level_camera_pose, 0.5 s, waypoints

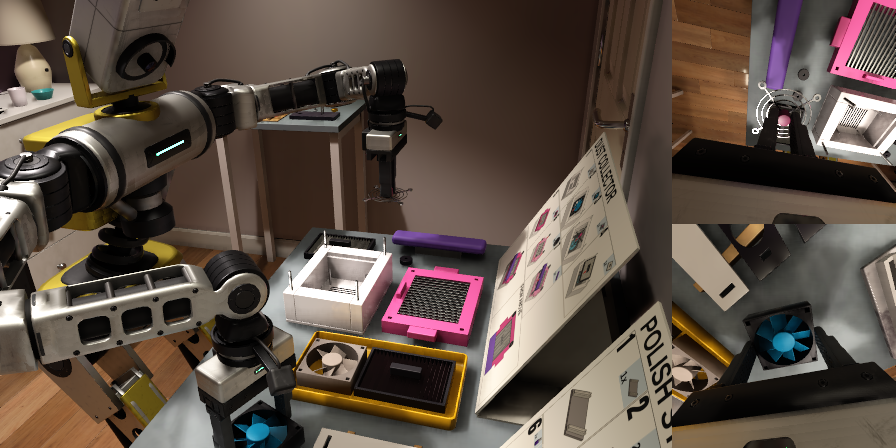R -127 523 529, 0 100 0, -66 0 -75, 79. L 77 408 1019, 0 100 0, -36 0 -93, 16. Base. Camera 1351, -2 43 90, 100 6 0
R468631382500600500434500425079 L519602505500600500464500407016 B500500500

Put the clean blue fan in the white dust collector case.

R468616382500600500434500425073 L519602505500600500464500407011
